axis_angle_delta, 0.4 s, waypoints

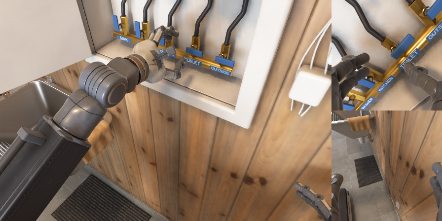R 647 -274 1085, 29 80 -53, 95 -32 4, 126, tips 0 -75 146, 12 74 147, -12 74 147. L 799 88 1286, 98 -1 -19, -16 -57 -81, 50, tips 0 34 145, 12 -33 147, -12 -33 147. Camera 354 -192 1588, 58 41 -70, 56 -83 -3

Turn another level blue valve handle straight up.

right position: 0.0 0.0 0.0; rotation: -0.22 -0.96 0.18 0.1
left position: 0.0 -3.9 -0.8; rotation: 0.98 0.00 -0.19 31.1; thumb: 0.0 0.0 -0.1; index: 0.0 0.0 0.0; middle: 0.0 0.0 0.0
